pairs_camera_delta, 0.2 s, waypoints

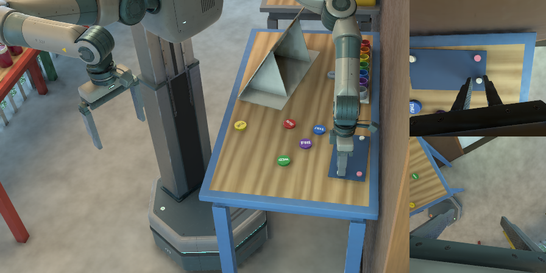R -220 -18 1393, 11 73 67, -73 52 -44, 128. L 453 104 1787, 11 73 67, -12 68 -72, 30. Base. Camera 1356, -11 -73 -67

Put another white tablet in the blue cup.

R: position x=+0 y=+0 z=+0 rotation rx=-0.1 ry=+0.0 rz=+0.0 | L: position x=-1 y=+7 z=+7 | base forward=+0 left=+0 turn_left=+0.0
